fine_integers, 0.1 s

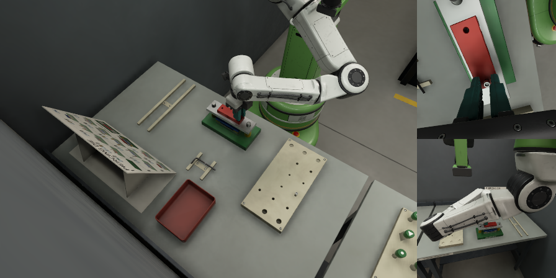R 602 41 126, 0 0 -100, -99 15 0, 16. Base. Camera 1148 389 993, -39 -37 -85, -61 79 -6
60206,4114,12556,-20512,23786,71,1589,0,0,0

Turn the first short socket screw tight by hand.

60221,4124,12525,-23809,20499,72,0,-9,-6,0
